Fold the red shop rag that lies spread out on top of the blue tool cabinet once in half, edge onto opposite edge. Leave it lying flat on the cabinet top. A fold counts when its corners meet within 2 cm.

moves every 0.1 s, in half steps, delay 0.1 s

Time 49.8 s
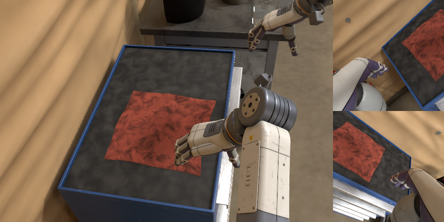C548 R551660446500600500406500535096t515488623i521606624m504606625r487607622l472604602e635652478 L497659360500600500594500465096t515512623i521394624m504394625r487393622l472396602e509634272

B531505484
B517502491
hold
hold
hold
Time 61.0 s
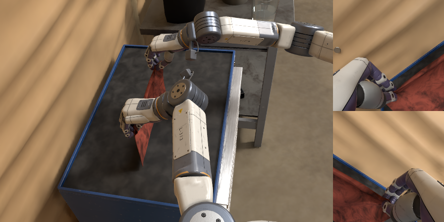C548 R470681460468595508409467525000t516545622i520559625m504558624r488555621l473557609e584671466 L455681400468594508591533475000t515461626i521448626m505449625r487453622l472451609e497645306

hold
hold
R508510500503500505500 L508508498501500506500
R520518496504500509500 L519518494504500509500
R533526492503500514500 L533528491505500513500
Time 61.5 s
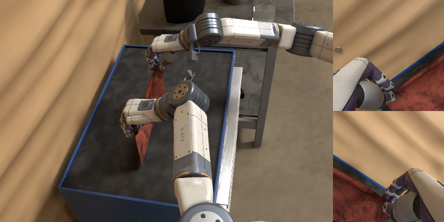C548 R471683459466593510410464524000t516545622i520559625m504558624r488555621l473557609e587673467 L457683400465593509590536476000t515461626i521448626m505449625r487453622l472451609e497647305

R544528488504500516500 L544530488504500516500
R560534484504500518500 L560534484504500518500
R570538482504500518500 L569538480504500516500e500524490
R577546478504500516500 L575546479504500516500e502526498
R577552478503500512500 L578552480503500514500e503530503
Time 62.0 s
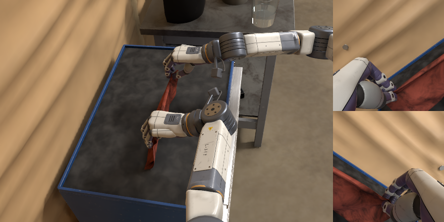C548 R486692455452587513416451523000t516545622i520559625m504558624r488555621l473557609e606681471 L471691396452587513584550477000t515461626i522448626m505449625r487453622l472451609e497653303

R558544483502498510500 L560544484502500510500
R533530484501498506500e540554479 L539534489501500506500
R522524487501498506500e523610437 L525528492501500504500
R523528491501500504500e518646399 L523528493501500504500
R526530498503502503500e514640380 L523524495501500504500
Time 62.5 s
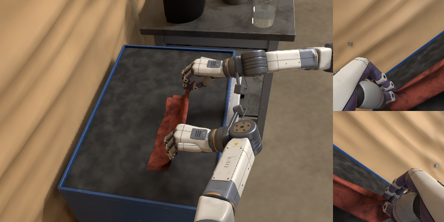C548 R496700452446583514419445521000t516545622i520559625m504558624r488555621l473557609e618701461 L482700393447583515581555478000t515461626i521448626m505449625r487453622l472451609e498659304

R533534499e515618378 L529530493
R541546493500502502500e527594385 L541544491500500502500
R545554490t501507498e539566403 L544552488
R537546492e537542430 L537546490
R525530494i500492498m500499500r500499500l500499500e526522459 L523530493
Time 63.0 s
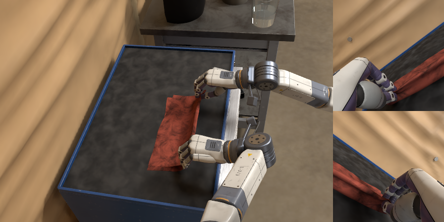C548 R506711450445582515420443522000t516545622i520559625m504558624r488555621l473557609e625722435 L491710391445582515579557478000t515461626i522448626m505449625r487453622l472451609e500666306

R511516495e512510481 L512518497
Rm500498499
Rt500508497i500491497r500499500l500499500
hold
hold
R502502500 L502500500
